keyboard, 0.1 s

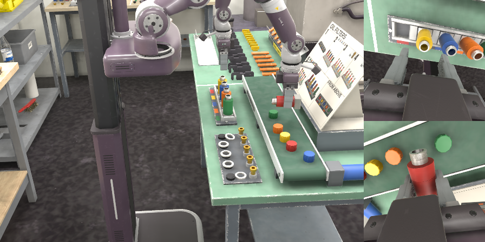R 354 678 1378, -1 100 0, 10 0 99, 39. L 152 658 1719, 1 100 0, 3 0 -100, 57. Base. Camera 1683, -2 47 88, 100 4 0

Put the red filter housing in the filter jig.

R> x10 L> a1 w1
